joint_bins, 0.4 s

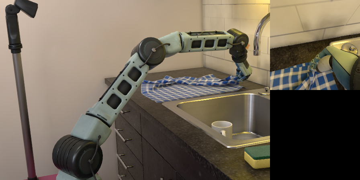R joints -29 45 -32 52 36 66 49, 1063 205 953, -11 65 -75, 73 -46 -51, 0, tips 12 32 105, 19 39 105, 5 43 107, -9 35 50, -18 34 45. Camera 120 -1283 1328, 28 93 -23, 95 -30 -6

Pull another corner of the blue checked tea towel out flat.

131 132 129 120 129 131 129 47 128 114 129 129 140 129 128 145 130 128 128 130 128 127 131
